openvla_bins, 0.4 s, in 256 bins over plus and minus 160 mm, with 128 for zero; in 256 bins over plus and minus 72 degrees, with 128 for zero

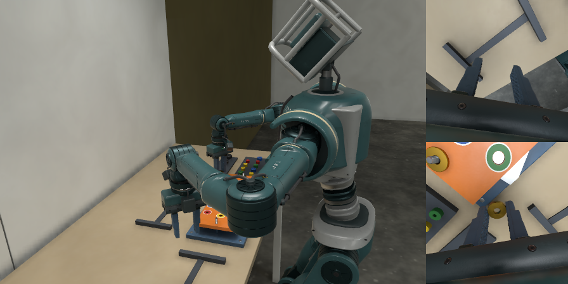R 32 119 1500, 3 94 33, -76 24 -61, 27. L -70 234 935, 4 94 33, 93 -15 33, 44. Base. Camera 699, -4 -94 -34

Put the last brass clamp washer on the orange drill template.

123 147 58 128 115 124 31 128 128 128 128 128 128 101 128 128 128
